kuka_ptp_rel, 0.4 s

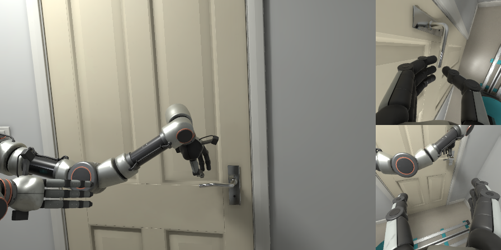R joints 51 35 -36 117 -97 56 -107, 507 -7 1150, 31 90 -31, 95 -29 11, 126, tips 0 -75 145, 23 74 147, 0 74 147, -23 74 147. L joints 73 -5 17 50 -49 -102 70, 742 452 1083, 16 50 -85, 7 -87 -50, 11, tips 0 17 144, 23 -12 146, 0 -12 146, -23 -12 146. Torso joints 680. Base. Camera 1037 -798 1435, -26 96 -15, 97 25 -6

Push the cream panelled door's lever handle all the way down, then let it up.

R: PTP_REL {A1 0.03, A2 -0.05, A3 -0.04, A4 -0.05, A5 -0.04, A6 0.01, A7 0.01}
L: PTP_REL {A1 -0.71, A2 0.71, A3 0.57, A4 -0.73, A5 0.82, A6 1.55, A7 0.50}
L: GRIP(3.9)
L: SET_thumb({thumb_x 0.0, thumb_y -2.7, thumb_z 1.1})
L: SET_index({index_x 0.0, index_y 3.7, index_z 0.9})
L: SET_middle({middle_x 0.0, middle_y 3.7, middle_z 0.9})
L: SET_ring({ring_x 0.0, ring_y 3.7, ring_z 0.9})
